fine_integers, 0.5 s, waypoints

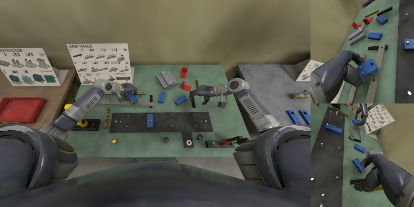R 443 -268 133, 0 0 -100, 50 87 0, 63, tips 15 8 124, 23 86 125, 6 85 125, -10 40 66, -21 39 59. L 502 164 86, 1 0 -100, -65 76 0, 35, tips 15 -20 124, 24 -70 125, 7 -70 125, -10 -42 56, -22 -42 51. Base. Head 0 62. Camera 98 0 746, 47 0 -88, 0 -100 0
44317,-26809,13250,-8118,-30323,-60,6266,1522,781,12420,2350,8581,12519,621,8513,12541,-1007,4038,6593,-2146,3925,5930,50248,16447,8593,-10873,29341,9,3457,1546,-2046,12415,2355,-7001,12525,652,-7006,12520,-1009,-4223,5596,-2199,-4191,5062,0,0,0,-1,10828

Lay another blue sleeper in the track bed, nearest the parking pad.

44297,-26810,13231,-8116,-30324,-66,6304,1531,755,12413,2352,8563,12519,617,8506,12544,-1009,4032,6542,-2121,3936,5932,36767,18244,9593,-1810,31336,25,1972,1738,-4404,11814,2280,-5814,12228,548,-5942,12104,-1041,-4210,5622,-2161,-4193,5048,-15,-9,-1,7,10815
